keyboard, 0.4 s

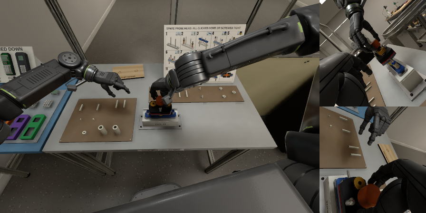R 3 374 305, 3 100 -1, -70 3 71, 43, tips 13 11 105, 20 67 106, 5 67 105, -8 33 54, -18 33 50. L -165 402 364, 42 90 -6, -90 43 12, 46, tips 12 1 103, 13 -79 103, 5 -36 62, -8 -33 55, -18 -32 50. Base. Head -13 53. Camera 535, 0 80 59, 100 0 0

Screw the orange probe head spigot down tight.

R> a1 r1 q39 j1 L> x1
